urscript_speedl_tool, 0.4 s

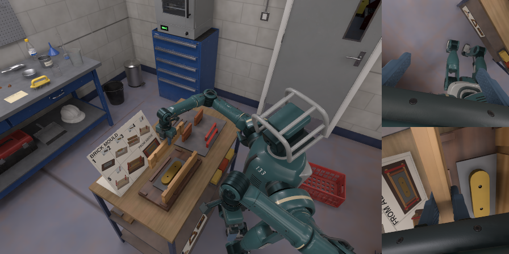R -136 961 872, 1 100 0, 87 -1 -50, 20. L 119 731 319, 0 100 0, -11 0 99, 110. Base. Camera 1135, 0 69 72, 100 0 0

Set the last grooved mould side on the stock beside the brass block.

speedl(in_tool([-0.198, 0.041, 0.086, 0.01, 0.00, 0.01]), a=5) # right
rq_move(255) # right
speedl(in_tool([0.000, 0.000, 0.000, 0.00, 0.00, 0.00]), a=5) # left
rq_move(0) # left
set_base([0.000, 0.000, 0.000])
